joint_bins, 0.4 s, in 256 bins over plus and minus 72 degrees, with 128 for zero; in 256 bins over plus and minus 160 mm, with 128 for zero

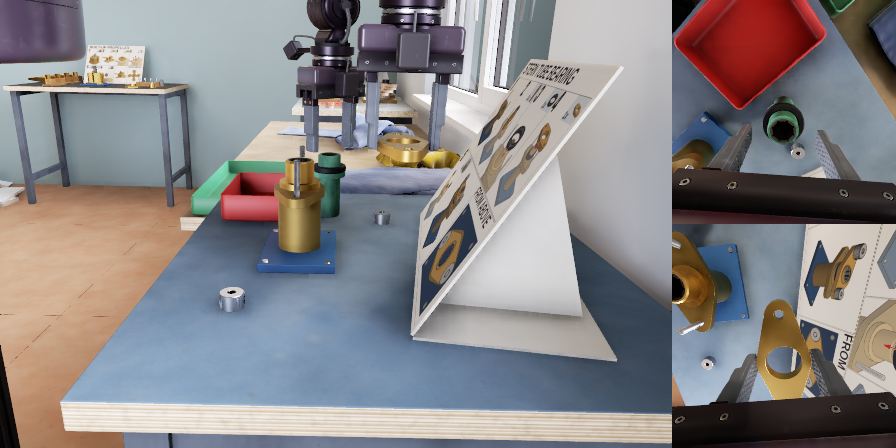R joints 113 14 -121 78 -70 27 -116, 561 -90 178, -1 0 -100, 100 -3 -1, 59. L joints 114 36 -127 104 -65 14 108, 479 187 126, 0 0 -100, 72 69 0, 70. Torso joints 751. Base. Camera 474 -697 273, 2 95 -31, 100 -1 2

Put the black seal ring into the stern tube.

128 128 128 128 128 128 128 113 118 129 132 125 128 121 126 162 128 128 128 128
